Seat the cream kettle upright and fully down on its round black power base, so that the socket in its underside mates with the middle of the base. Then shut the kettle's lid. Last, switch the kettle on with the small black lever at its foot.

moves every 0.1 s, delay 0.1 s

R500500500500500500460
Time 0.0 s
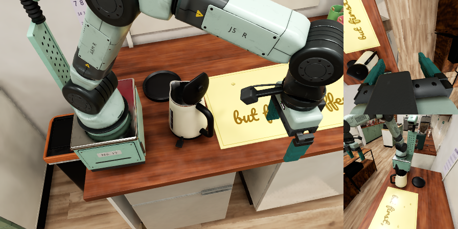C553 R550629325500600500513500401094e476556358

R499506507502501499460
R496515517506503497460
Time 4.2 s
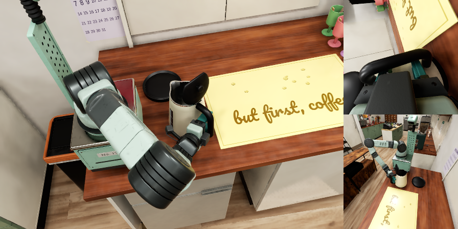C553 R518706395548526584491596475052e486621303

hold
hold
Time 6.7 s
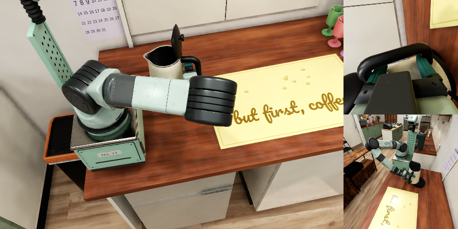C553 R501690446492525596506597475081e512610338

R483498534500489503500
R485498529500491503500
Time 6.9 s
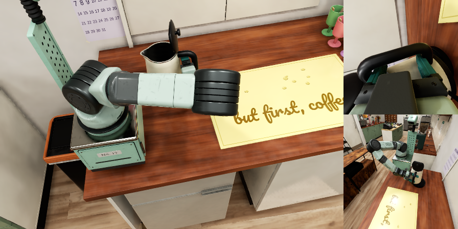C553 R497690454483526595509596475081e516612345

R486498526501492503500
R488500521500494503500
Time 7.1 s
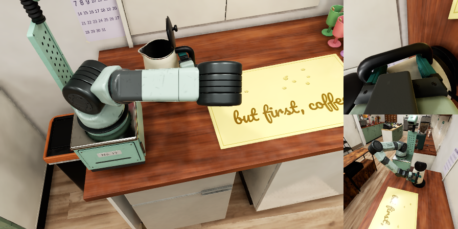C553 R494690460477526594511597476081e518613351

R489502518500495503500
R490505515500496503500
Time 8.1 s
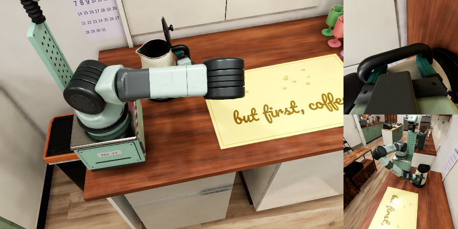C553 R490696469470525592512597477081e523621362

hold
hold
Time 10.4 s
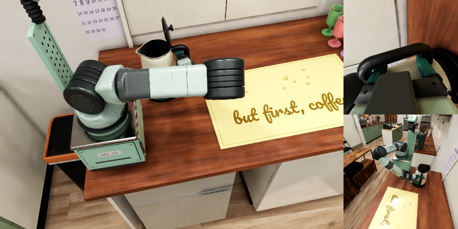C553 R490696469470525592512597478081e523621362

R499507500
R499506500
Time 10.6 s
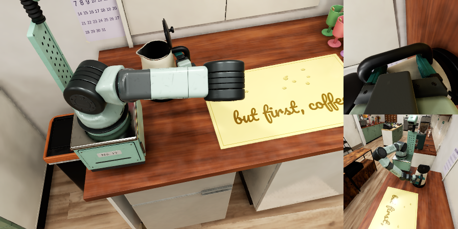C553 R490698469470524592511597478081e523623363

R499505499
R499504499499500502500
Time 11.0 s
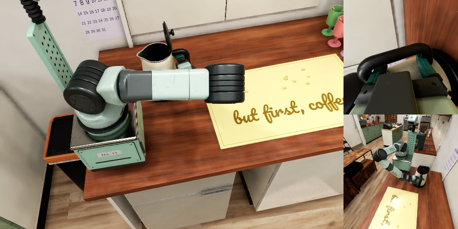C553 R490701469470524592510597478081e523626363

R500503499
hold
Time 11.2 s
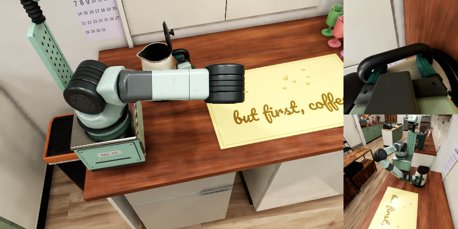C553 R490701469470524592510597478081e523626363

hold
hold
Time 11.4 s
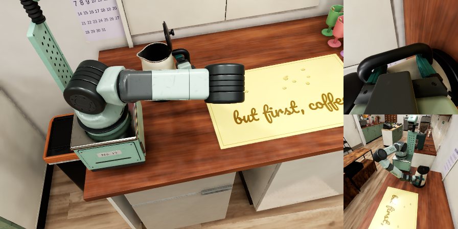C553 R490701469470524592510597478081e523626363

hold
hold
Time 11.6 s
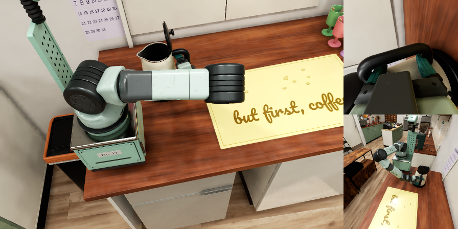C553 R489701469470524592510597478081e523626363

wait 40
R500503499499500501460
R501503498499500501490
R502502497499500501490
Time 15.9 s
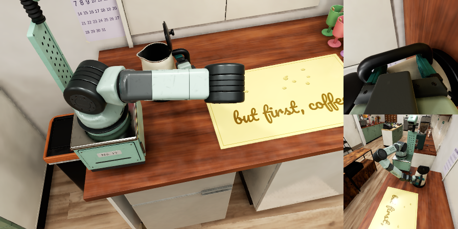C553 R489701469470524592510597478081e523626363

R503500495500500500460
R505498488500500500460
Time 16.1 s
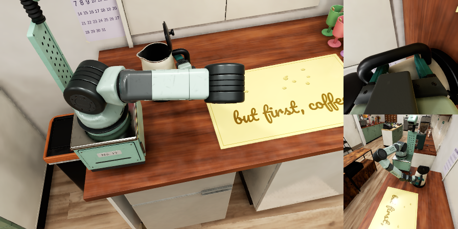C553 R490702468469524592510597477071e523626363

R508495479499500500460
R512491468499500500460
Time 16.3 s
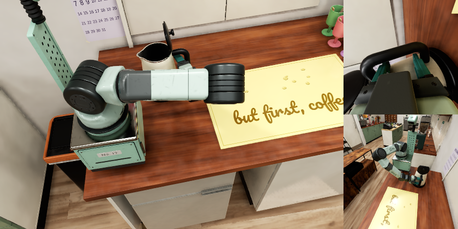C553 R491701465469524592510597478058e523625362

R515486461498499499460
R515479463492497498464
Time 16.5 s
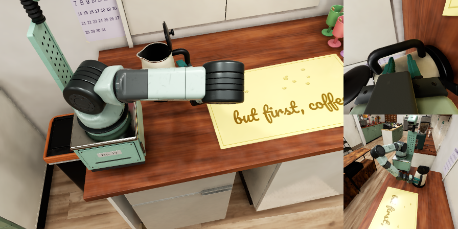C553 R494698456470526592511597476022e520616356

R512472472485495497500
R508466484483494496500
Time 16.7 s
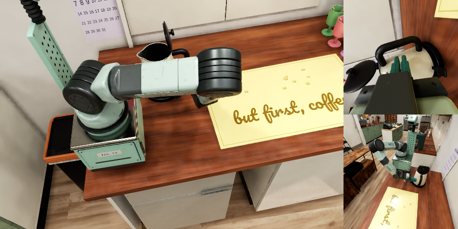C553 R496694450468532589512595470000e518609356

R507462494482493495500
R506461499482493495500
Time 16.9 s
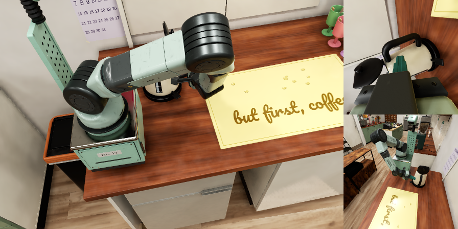C553 R498686447465544583516590459000e512592361

R506460499482493495500
R504461500482493495500
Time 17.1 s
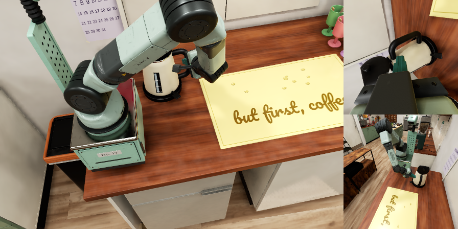C553 R499678447463556574521583448000e503576369

R502462502482493495500
R499464509482494495500
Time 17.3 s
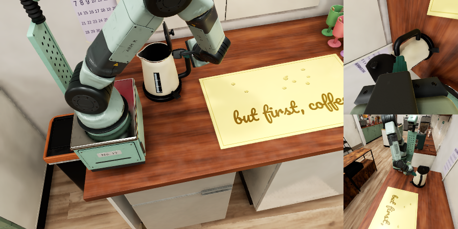C553 R500670447462567564527574439000e492565376

R495467515483494496500
R485478515487495497500
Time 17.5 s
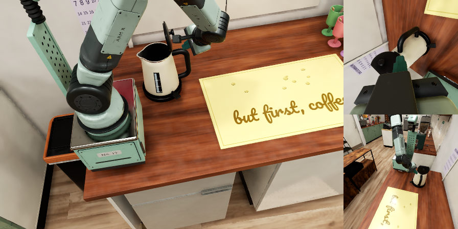C553 R500662449462575553532565431000e482558383

R477490512491497498500
R474497508495498499500
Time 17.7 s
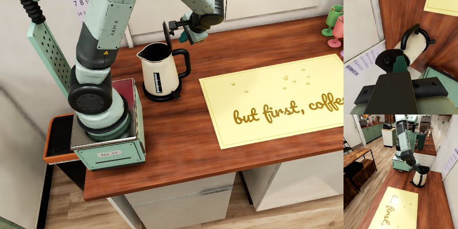C553 R496659452461580545535558427000e476555387

R476499505
R477500502500500500500
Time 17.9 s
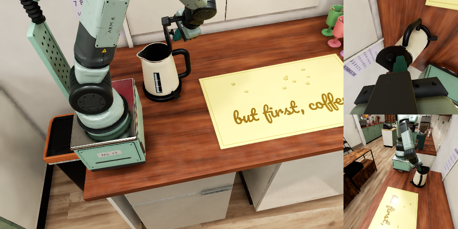C553 R490658454461582542537556425000e471553389

R477501501
R479502500
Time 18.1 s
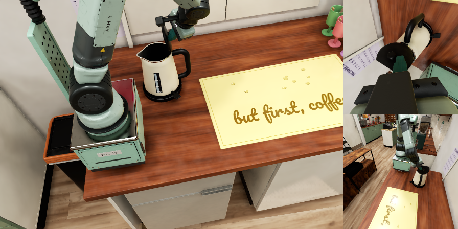C553 R486658454461582542537556425000e470552389

R481503500
R483504500
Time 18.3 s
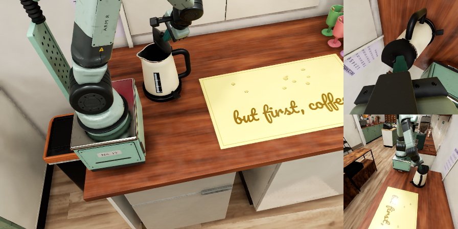C553 R482659454461582542537556425000e467551389

R486505500
R492503500
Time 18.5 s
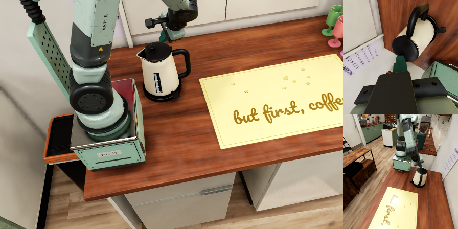C553 R479660455461582542536556425000e466550389

R497501500
hold
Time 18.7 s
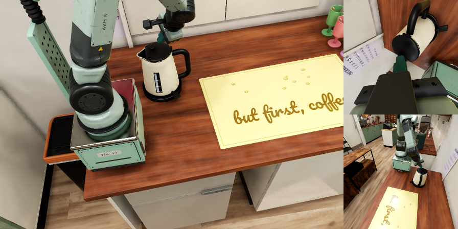C553 R477660455461582542536556425000e466550389

hold
R506503489499499501500
R513508478
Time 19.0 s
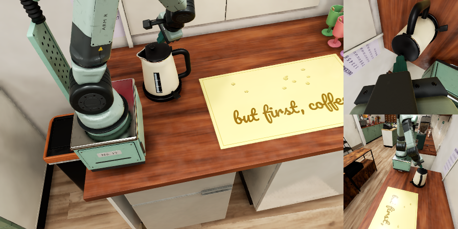C553 R477660454461582542537556426000e466550389

R518517468498498502500
R520526463497497503500
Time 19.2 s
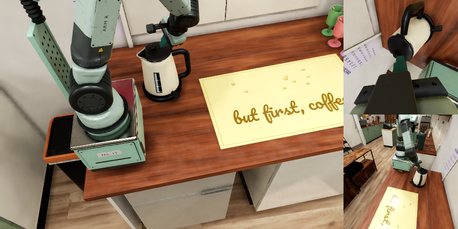C553 R480662449460582541537556425000e467551388

R517536467497497504500
R513544474497497504500
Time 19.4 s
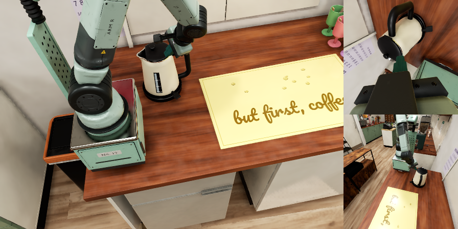C553 R484669441457581539537555425000e473553387

R507549485497496504500
R502551494497496504500
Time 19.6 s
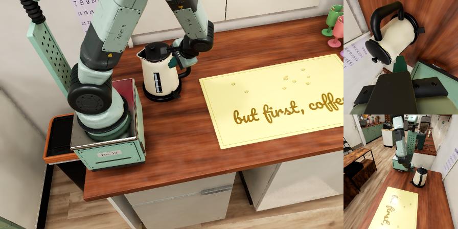C553 R486678436453581536537555425000e482558386

R498554500497497503500
R496554502497497503500
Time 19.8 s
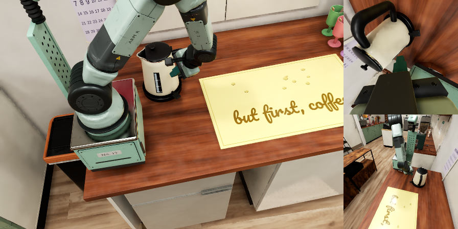C553 R486689435449580533537555425000e492566388

R496549502497497503500
R498542501497498502500
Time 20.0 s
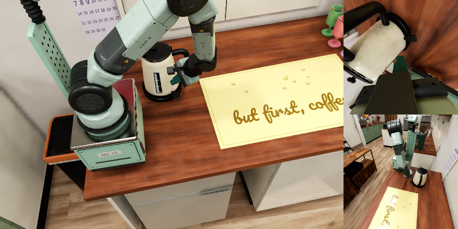C553 R485700436447579530538554425000e501576391

R499534500
R500526500
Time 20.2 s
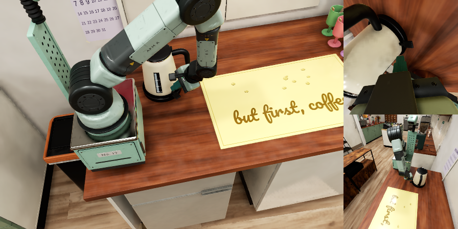C553 R485709436445579528538553424000e507584394

R501519501
R500514501
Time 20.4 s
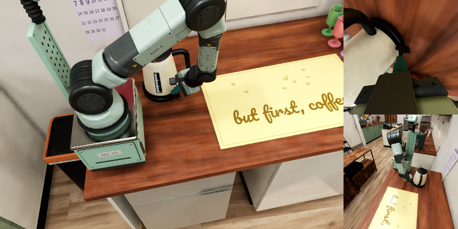C553 R485715436445579528538553424000e511591396

R500513501
R500512501
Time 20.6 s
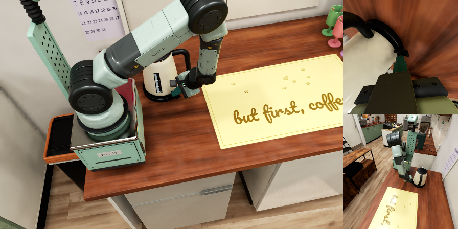C553 R485717436445579528538553424000e512592396

R500510500
R499507500
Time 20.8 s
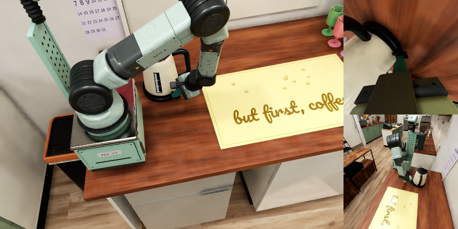C553 R485719436445579528538553424000e513594396

R500504500
hold
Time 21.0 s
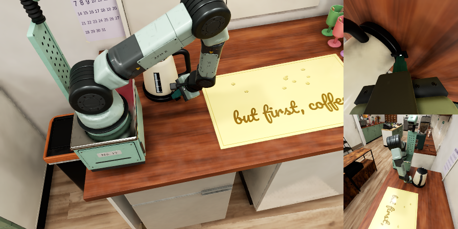C553 R485720436445579528538553424000e514596396

hold
R503488499500500500540
R506474496500500500540
